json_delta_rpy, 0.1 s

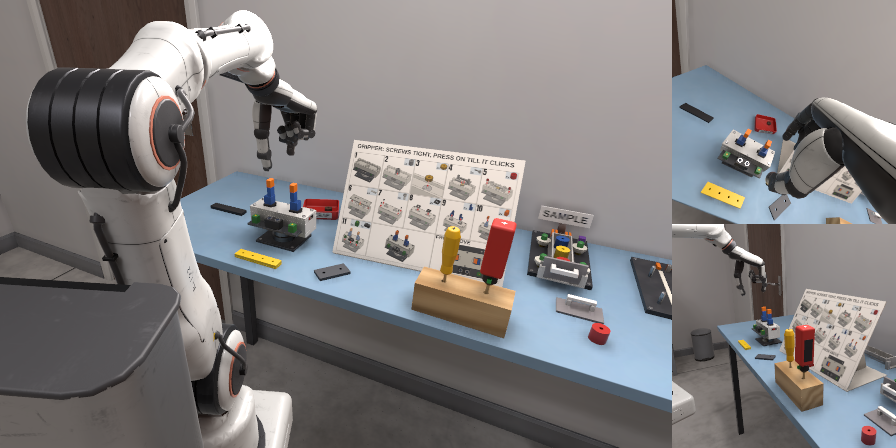R 559 -25 1091, 10 4 -99, 92 -39 8, 46, tips 21 20 177, 21 113 178, 9 62 106, -14 57 94, -30 56 84. Base. Camera -353 -218 1391, 89 6 -46, 8 -100 2

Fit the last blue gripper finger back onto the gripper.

{"done": true}
